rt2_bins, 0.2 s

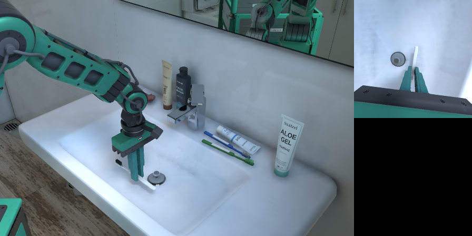R 697 255 806, 0 0 -100, -71 -71 0, 11. Camera 793 -564 1550, 3 84 -55, 100 -3 0

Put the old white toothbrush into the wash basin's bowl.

0 128 128 111 128 128 128 255
